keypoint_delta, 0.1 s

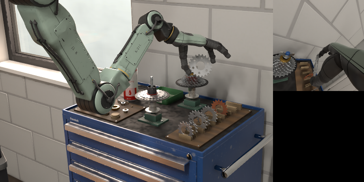R 214 454 1558, 29 95 12, 94 -31 18, 107, tips 18 8 149, 27 109 150, 6 161 140, -19 156 133. Base. Camera 656, -2 33 94, 100 5 0

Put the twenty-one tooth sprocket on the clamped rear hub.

R482496502523496482487502501t501509500i500491501r500500500
